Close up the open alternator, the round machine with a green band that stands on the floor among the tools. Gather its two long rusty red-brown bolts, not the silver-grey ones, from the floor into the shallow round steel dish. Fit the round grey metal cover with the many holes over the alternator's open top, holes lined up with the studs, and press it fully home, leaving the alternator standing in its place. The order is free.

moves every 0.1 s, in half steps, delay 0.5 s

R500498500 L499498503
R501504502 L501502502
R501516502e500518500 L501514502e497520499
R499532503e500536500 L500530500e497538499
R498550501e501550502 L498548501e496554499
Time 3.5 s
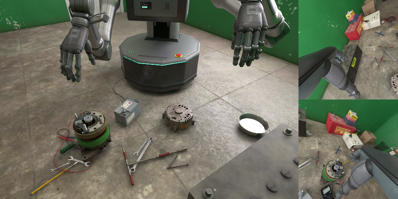C538 R432589419500600500475500403114t518487647i525624648m505625649r485625645l467623622e431601495 L577571408500600500525500597114t518513647i525376648m505376649r485375645l467377622e640572464

R498560501e502558508 L498560501e495564504
R500558500e504556505 L499556503e495562504
R500554500e503554503 L501554502e497558503
R500546500e500550500 L501546502e497552499
R499548503e500552500 L500548500e497554499
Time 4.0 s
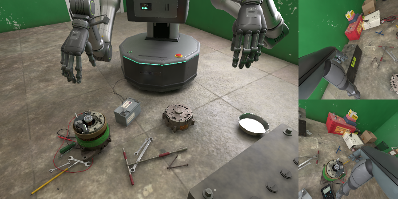C538 R432593419500600500475500403114t518487647i525624648m505625649r485625645l467623622e431606495 L577575408500600500525500597114t518513647i525376648m505376649r485375645l467377622e640577464

R499548503e500552500 L500548500e497554499
R498546501e499550498 L498544501e497552499
R500536500e496542493 L499534503e498544494
Re498526492 L499518503
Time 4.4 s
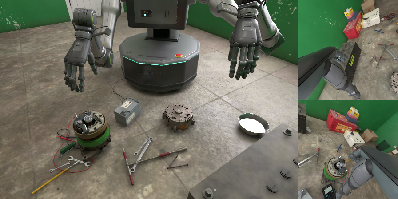C538 R432603419500600500475500403114t518487647i525624648m505625649r485625645l467623622e432616496 L577585408500600500525500597114t518513647i525376648m505376649r485375645l467377622e640587465

hold
hold
hold
L500500500
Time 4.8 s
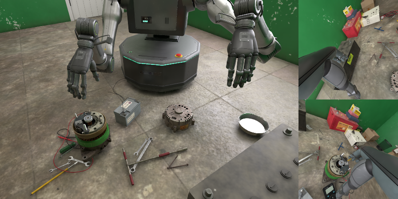C538 R432611419500600500475500403114t518487647i525624648m505625649r485625645l467623622e432622496 L577593407500600500525500597114t518513647i525376648m505376649r485375645l467377622e640594465

hold
hold
Li499500500m500506500r500501500
Li497500500m500534495r500521501l500507503
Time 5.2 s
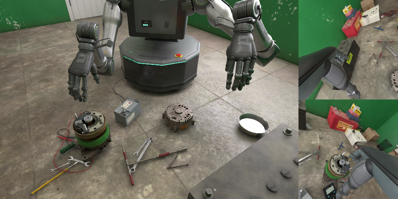C538 R432613419500600500475500403114t518487647i525624648m505625649r485625645l467623622e431626495 L577595408500600500525500597114t518513647i525376648m505376649r485375645l467377622e640597464

Li495500500m501563470r501556487l503537507
Li494500500m502559449r503573452l508570486
Lm503534449r503549440l508566452
Lm502510470r502518452l504534446
Ll500506465
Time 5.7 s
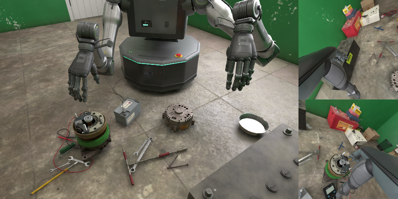C538 R432614419500600500475500403114t518487647i525624648m505625649r485625645l467623622e431626495 L577596408500600500525500597114t518513647i524376648m505380649r485376645l467377623e640597464

Lm500501497l500499491
Lt500499500i500507501r500500497l501499496
R494500502500498500500 L492502496500498500500t500496501i500510501m500500499
R490500503 L487506492500496500500t500492501i500512501
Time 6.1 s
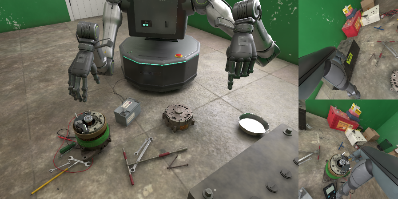C538 R432614419500600500475500403114t518487647i525624648m505625649r485625645l467623622e431626495 L577596408500600500525500597083t518513647i518377648m507447595r488452592l475455593e640597464

R483500506500494500500 L477514482500494500500t500490501i500510501
R477498507500492500500 L469520476500490500500t500489500i500510500
R469498508500490500500 L461528469499488498500t500490500i500510499
R463500510499488498500 L454534462499486498500t500490500i500511493
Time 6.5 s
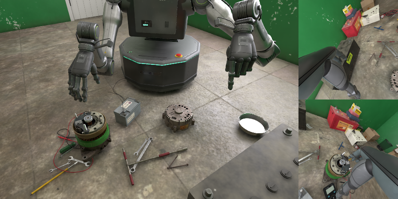C538 R432614419500600500475500403114t518487647i525624648m505625649r485625645l467623622e431626495 L577596407500600500525500597080t518512647i518381649m507448589r488452579l475454573e639598464

R459500511499486498500 L451538459499484498500t500491499i500510487
R460500513499486498500 L451542459500484500500t500490493i501509483
R460500513498486501500 L452542461497484499500t500489486i502509487
R460500513500486500500 L452544461497484499500t501489482i502509494
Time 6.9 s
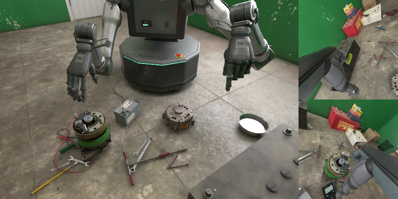C538 R429614420500600500478500402114t518487647i525624648m505625649r485625645l467623622e425626496 L573599404499600501521500598060t518499648i518395649m508448588r488452578l475453571e628605460

R460500513500486500500 L452544463497486499500t501491487i501510499
R459500511499486498500 L455546464497486499500t501492493i501510500
R459500511499486498500 L458546467497486499500t501491498i500505500
R457500512499486498500 L460548467497486499500t501492499i501505500
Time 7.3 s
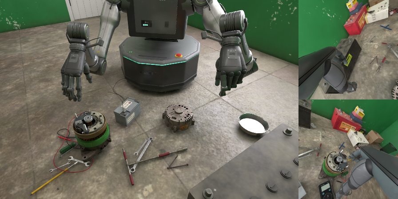C538 R423614421500600500486500401114t518487647i525624648m505625649r485625645l467623622e417625499 L565605398500600501513499599042t518488646i519409636m508448588r488452578l475453571e614613458

R459500511500486500500 L462548468497488499500t500494500i500504500
R460500513500486500500 L462548468497490499500t500493500
R462500512500486500500 L466550471497490499500t500501500i500502499l500500499
R460500513499486498500 L466550471498490501500t501495497i502508496m500500498r500500498l500500498
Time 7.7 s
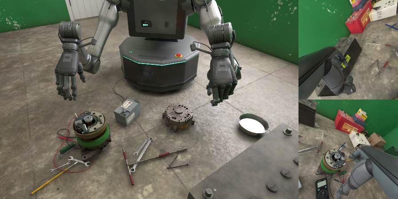C538 R415615424500600500496500400114t518487647i525624648m505625649r485625645l467623622e403623504 L556614390500600501503499600021t520474628i521422630m508448588r488452578l475453571e594623459

R459500511499486498500 L468552472500490500500t500501500i500501500m499500500r500500501l500500499
R459498511500486500500 L469550474498490501500t500497500m500500501r500500501l500500501
R459498511500486500500 L469552476497492499500t500498500i499500501m500500501r500500501l501500500
R459498511498486501500 L472554478497492499500t501491496i501508496m500500497r500500497l501500497
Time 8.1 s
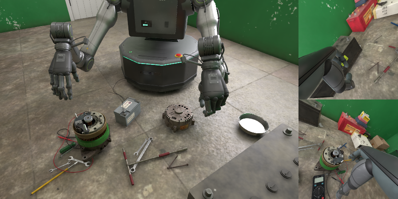C538 R408615426500600500505500400114t518487647i525624648m505625649r485625645l467623622e394621509 L549623385500600500495500600010t520465628i521426630m508448588r488452578l475453571e583627461

R460500513498486501500 L474556477498494501500t500499500i500498500m499500500r500499500l501500500
R460500513500486500500 L474554479498494501500t500501502m500500501r500500501l500500501
R460500513500486500500 L479554480
R459500511499486498500 L477556482498496501500
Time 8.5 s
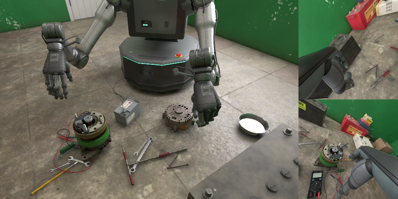C538 R401615428500600500514500401114t518487647i525624648m505625649r485625645l467623622e385617514 L543633380500600501489499599008t521463628i521428629m507448588r488452579l474453571e574630464

R459500511499486498500 L482558483498496501500
R461500510500486500500 L480558483
R459500511500486500500 L482558485
R460500513500486500500 L485558486498498501500
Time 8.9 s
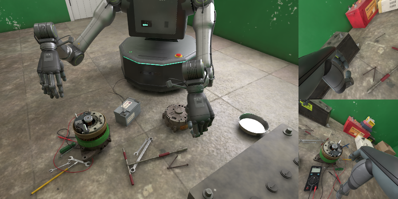C538 R394615430500600500523500403114t518487647i525624648m505625649r485625645l467623622e378614519 L538643376500600501485499599005t521461628i522427629m507448588r488452579l475453570e569632466

R460500513500486500500 L487560487
R462498512498486501500 L488560489
R462498512500486500500 L488562489
R462498512500486500500 L491562490
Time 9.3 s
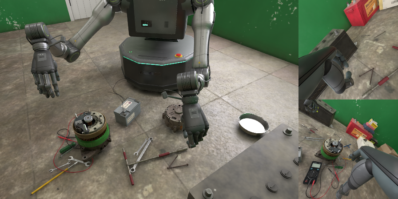C538 R387616432500600500531500405114t518487647i525624648m505625649r485625645l467623622e371611523 L534653373500600500484500599006t521461628i521426629m508448588r488452579l475453571e565633469

R463498510500488500500 L491560492
R467498508500488500500 L494556494
R473500509500490500500 L494546496
R477498507500492500500 L497538497
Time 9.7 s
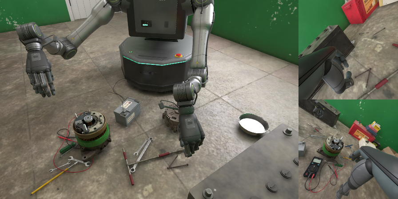C538 R380616434500600500540500408114t518487647i525624648m505625649r485625645l467623622e367607527 L532664370500600500483500599006t521461628i521426629m508448588r488452579l475453571e563635470

R483498506500494500500 L497528499
R487498504 L499522498500500500500
hold
hold
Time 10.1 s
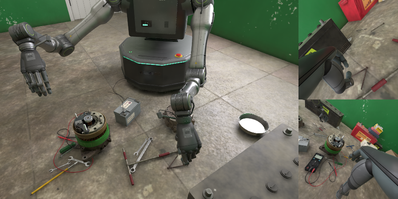C538 R373616436501600500547500412114t518487647i525624648m505625649r485625645l467623622e363604529 L530675369500600500483500599006t521461628i521426629m508448588r488452579l475453571e561635472

L500498500
hold
hold
hold
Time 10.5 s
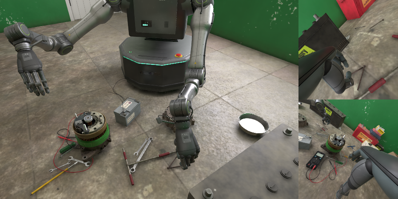C538 R370617437501600500550500414114t518487647i525624648m505625649r485625645l467623622e362602530 L530681368500600500483500599006t521461628i521426629m508448588r488452579l475453571e561636472

hold
R503494501
L500496500
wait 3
L503506501
L503516501
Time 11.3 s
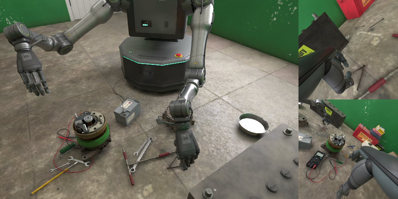C538 R370617437501600500550500413114t518487647i525624648m505625649r485625645l467623622e362602530 L530681368500600500483500599006t521461628i521426629m508448588r488452579l475453571e561636472

L505526503
L505530503
L505528503
L503526501
L503520501
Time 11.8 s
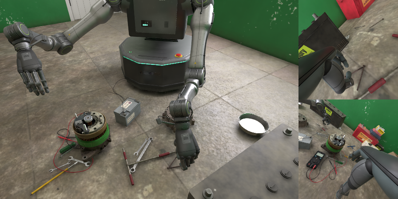C538 R370616437501600500550500413114t518487647i525624648m505625649r485625645l467623622e362602530 L530681368500600500483500599006t521461628i521426629m508448588r488452579l475453571e561636472

L503516501
hold
L500502500
hold
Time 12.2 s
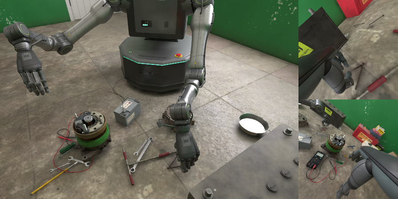C538 R370616437501600500550500413114t518487647i525624648m505625649r485625645l467623622e362602530 L531686369500600500483500599006t521461628i521426629m508448588r488452579l475453571e561636473

hold
hold
L500500500
hold
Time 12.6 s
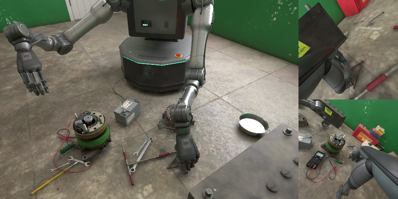C538 R370616437501600500550500413114t518487647i525624648m505625649r485625645l467623622e362602530 L531689369500600500483500599006t521461628i521426629m508448588r488452579l475453571e561637473

L500502500
hold
L500502500
L500502500
hold
L501500502
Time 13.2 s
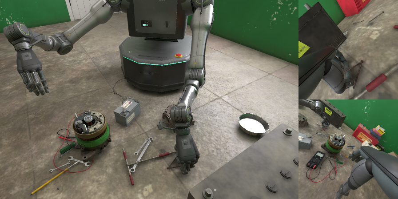C538 R370616437501600500550500413114t518487647i525624648m505625649r485625645l467623622e362602530 L531690369500600500483500599006t521461628i521426629m508448588r488452579l475453571e561637473

L501500502
hold
L500500500
hold
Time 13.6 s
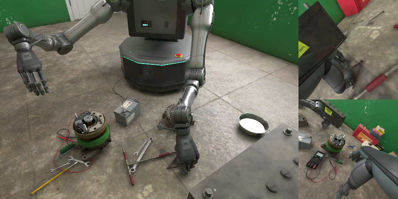C538 R370616437501600500550500413114t518487647i525624648m505625649r485625645l467623622e362602530 L531690369500600500483500599006t521461628i521426629m508448588r488452579l475453571e561637473

hold
Lt500496500i500503501
Lt500494500i500504501
Li500505501
Li501505500
Lt500498500i501505500
Lt500498500i501505500
Lt500497500i500505500
Lt500496500i500505500
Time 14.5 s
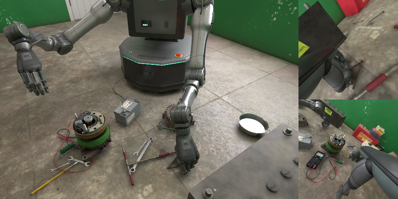C538 R370616437501600500550500413114t518487647i525624648m505625649r485625645l467623622e362602530 L531690368500600500483500599000t521456628i521429630m508448588r488452579l475453571e561637473

L501502502t500496500
Lt500499499i500502499r500500499
Lt501498497i501503497m500500497r500500497l500500497
L501502502m500500496r500500496l501500497
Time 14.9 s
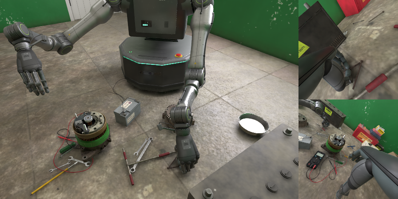C538 R370616437501600500550500413114t518487647i525624648m505625649r485625645l467623622e362602530 L531690368500600500483500599000t521454628i522435630m508448588r488452579l475453571e561637473

Lt501496498i501504498l501499497
Lt500496499m500500496r500500497l501499497
Li500504500m500500496r500500497
Lm500500496r500500497l500500497
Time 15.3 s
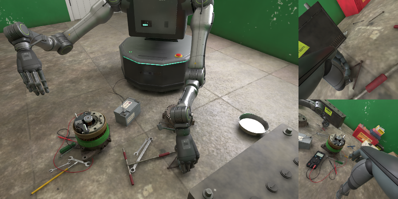C538 R370616437501600500550500413114t518487647i525624648m505625649r485625645l467623622e362602530 L531690368500600500483500599000t521453628i522436629m508448587r488452578l475453570e561637473

Lm500500496r500499497l500500497
hold
L500496500i501503498m500499497r500499498l500499498
L500490500r499499498
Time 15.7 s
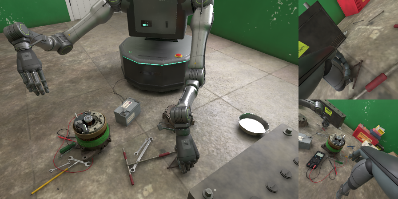C538 R370616437501600500550500413114t518487647i525624648m505625649r485625645l467623622e362602530 L531690369500600500483500599000t521452628i523437629m508448582r488452573l475452566e561637473

L500482500
L500476500
L500474500r500499499
L502474499
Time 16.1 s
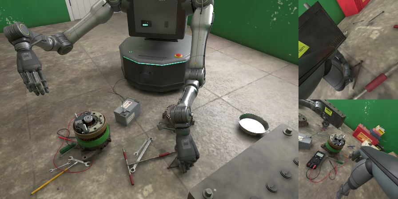C538 R370616437501600500550500413114t518487647i525624648m505625649r485625645l467623622e362602530 L531690369500600500483500599000t521452628i522437630m508448578r489451570l475452563e561637473

L502476499
L500476500
L498480501
hold
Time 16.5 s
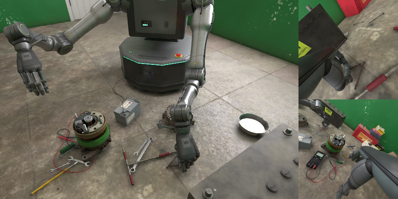C538 R370616437501600500550500413114t518487647i525624648m505625649r485625645l467623622e362602530 L531687369500600500483500599000t521452628i523437630m508447577r488451569l474451562e561637473

L500494500
hold
hold
L508490504
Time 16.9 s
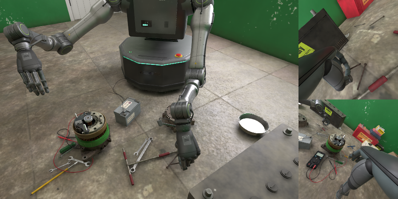C538 R370616437501600500550500413114t518487647i525624648m505625649r485625645l467623622e362602530 L531683369500600500483500599000t521452628i523437630m508447577r488450568l474451562e561636473

L513480508500498500500
L523468514
L530458520501496502500
L541448524501496502500
L550446530501494502500
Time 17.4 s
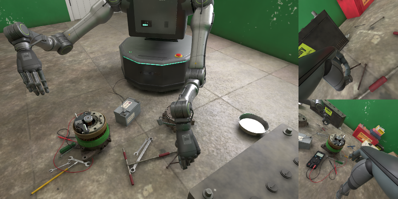C538 R370616437501600500550500413114t518487647i525624648m505625649r485625645l467623622e362602530 L531682369500600500483500599000t521452628i523437630m508447577r488450568l474451562e562636473

L557460532500494500500
L558476536500494500500
L562490537502494499500
L567494537502492499500
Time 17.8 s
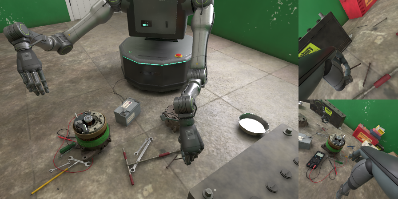C538 R370616437501600500550500413114t518487647i525624648m505625649r485625645l467623622e362602530 L536675372499600500481500598000t521452628i523437630m508447577r488450568l474451562e566638475

L569496539502492499500
L572498540502492499500
L572498540501492502500
L575498539500490500500
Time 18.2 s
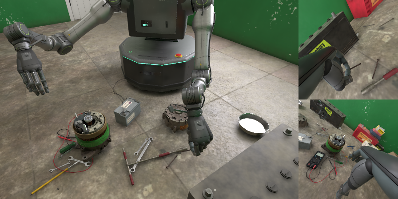C538 R370616437501600500550500413114t518487647i525624648m505625649r485625645l467623622e362602530 L547670378499600499477501597000t521452628i523437630m508447577r488450568l474451562e574642479

L577500538500490500500
L577500538502490499500
L580500541502492499500
L580498541502492499500
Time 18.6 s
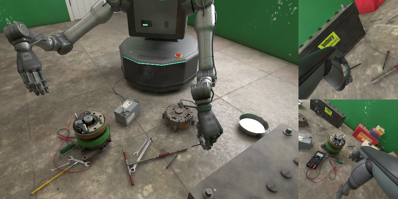C538 R370616437501600500550500413114t518487647i525624648m505625649r485625645l467623622e362602530 L559670384500600499472500596000t521452628i523437630m508447577r488450568l474451562e584645484

L581498543500490500500
L582498541501490502500
L583500543501490502500
L582500541500492500500
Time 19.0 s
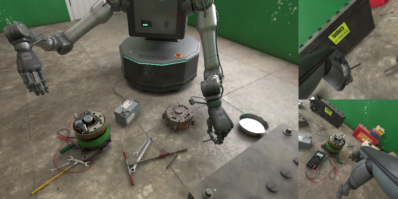C538 R370616437501600500550500413114t518487647i525624648m505625649r485625645l467623622e362602530 L573670391500600500467500594000t521452628i523437630m508447577r488450568l474451562e597646490

L582500539502492499500
L582498539502492499500
L582498539500492500500
L580500539500492500500
